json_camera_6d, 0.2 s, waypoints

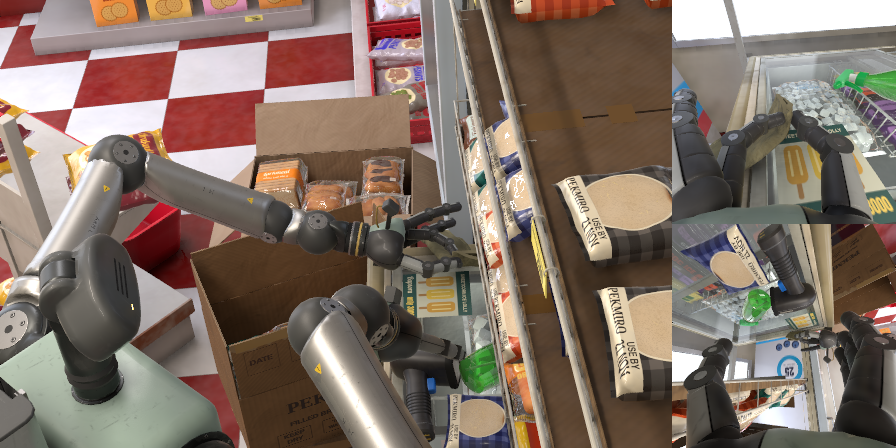R 101 167 1564, 32 24 92, -92 -15 36, 122, tips 0 -71 145, 23 69 147, 0 69 147, -23 69 147. L 198 53 1911, 98 17 -7, -16 71 -69, 3, tips 0 15 147, 23 -94 136, 0 -5 143, -23 -99 132. Camera 2109, -11 -78 -61
{"right": {"position": [0.101, 0.167, 1.564], "rotation": [-0.222, 0.959, -0.175, -0.921, -0.147, 0.360], "gripper": 0.122, "thumb": [0.000, -0.071, 0.145], "index": [0.023, 0.069, 0.147], "middle": [0.000, 0.069, 0.147], "ring": [-0.023, 0.069, 0.147]}, "left": {"position": [0.198, 0.053, 1.911], "rotation": [0.068, -0.689, -0.722, -0.164, 0.706, -0.689], "gripper": 0.003, "thumb": [0.000, 0.015, 0.147], "index": [0.023, -0.094, 0.136], "middle": [0.000, -0.005, 0.143], "ring": [-0.023, -0.099, 0.132]}}

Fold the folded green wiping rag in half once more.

{"right": {"position": [0.101, 0.167, 1.564], "rotation": [-0.222, 0.959, -0.175, -0.921, -0.147, 0.360], "gripper": 0.122, "thumb": [0.000, -0.071, 0.145], "index": [0.023, 0.069, 0.147], "middle": [0.000, 0.069, 0.147], "ring": [-0.023, 0.069, 0.147]}, "left": {"position": [0.202, 0.066, 1.895], "rotation": [0.088, -0.673, -0.734, -0.094, 0.728, -0.679], "gripper": 0.000, "thumb": [0.000, 0.009, 0.145], "index": [0.023, -0.093, 0.136], "middle": [0.000, 0.001, 0.140], "ring": [-0.023, -0.100, 0.131]}}
